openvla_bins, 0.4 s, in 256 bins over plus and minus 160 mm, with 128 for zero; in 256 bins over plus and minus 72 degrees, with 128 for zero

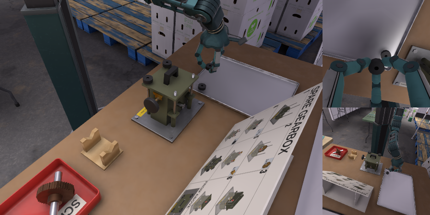R 182 -156 834, -1 71 70, -77 45 -46, 24, tips 0 -20 151, 18 10 152, -17 10 151. Base. Camera 571, 1 -71 -70

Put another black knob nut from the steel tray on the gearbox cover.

113 113 69 128 131 130 16 128 128 128 128 128 128 128 128 129 128 128 128
